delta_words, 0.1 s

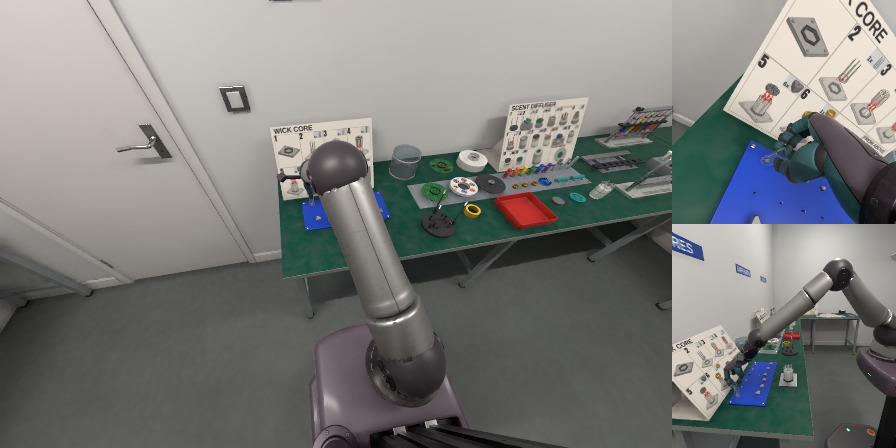R -103 664 681, 0 100 0, -11 0 99, 10, tips 15 35 124, 24 60 125, 6 60 126, -10 41 61, -22 40 55. Base. Head -9 52. Camera 1517, 0 79 62, 100 0 0

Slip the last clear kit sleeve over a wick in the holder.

R right 1 up 17 near 1 ccw 1 close 10t500505499i499497499m500498499r500500500l500500500
